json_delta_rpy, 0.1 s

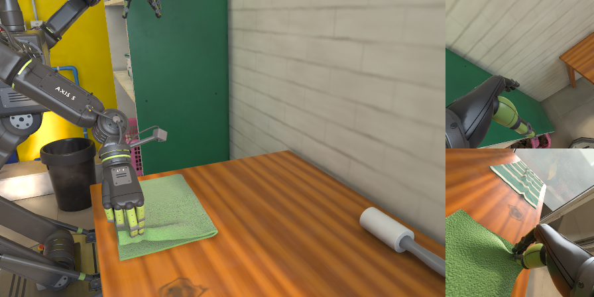R 251 -710 46, 0 1 -100, 1 -100 -1, 0, tips 15 35 126, 24 49 125, 7 50 126, -10 42 57, -22 41 52. L 424 -41 461, 0 0 -100, -100 0 0, 96, tips 15 12 123, 21 -106 124, 4 -106 125, -13 -107 122, -28 -104 102. Camera 192 -1369 469, 34 87 -36, 93 -37 -2

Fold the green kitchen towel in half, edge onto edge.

{"right": {"thumb": {"thumb_x": 0.0, "thumb_y": -9.0, "thumb_z": 1.0}, "index": {"index_x": 2.0, "index_y": 10.0, "index_z": 2.0}, "middle": {"middle_x": 1.0, "middle_y": 10.0, "middle_z": 1.0}, "ring": {"ring_x": 0.4, "ring_y": -0.7, "ring_z": 3.7}, "little": {"little_x": -0.5, "little_y": 0.4, "little_z": 1.9}}}
